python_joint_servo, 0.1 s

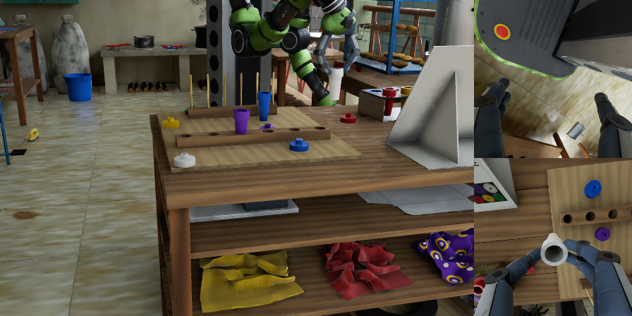R joints 6 25 103 37 -106 123, 613 -222 983, 8 -6 -99, -40 -92 2, 31, tips 0 -24 144, 12 25 146, -12 24 146. L joints 21 -19 60 -1 -105 -1, 37 206 525, -38 -14 -91, -86 -31 41, 126, tips 0 75 145, 12 -74 147, -12 -74 146. Torso joints 608. Base. Camera 1486 -1169 1179, -76 55 -33, 58 81 1
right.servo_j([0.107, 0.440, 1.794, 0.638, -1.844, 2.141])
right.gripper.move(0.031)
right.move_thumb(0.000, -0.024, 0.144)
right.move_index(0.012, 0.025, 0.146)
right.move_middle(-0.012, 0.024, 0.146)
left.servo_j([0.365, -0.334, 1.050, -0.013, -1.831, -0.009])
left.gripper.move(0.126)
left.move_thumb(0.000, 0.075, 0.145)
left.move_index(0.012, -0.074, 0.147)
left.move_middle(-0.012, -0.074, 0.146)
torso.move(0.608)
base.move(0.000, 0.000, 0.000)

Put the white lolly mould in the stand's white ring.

right.servo_j([-0.046, 0.424, 1.859, 0.582, -1.818, 2.273])
right.gripper.move(0.016)
right.move_thumb(0.000, -0.016, 0.142)
right.move_index(0.012, 0.018, 0.144)
right.move_middle(-0.012, 0.017, 0.144)
left.servo_j([0.367, -0.334, 1.050, -0.014, -1.831, -0.011])
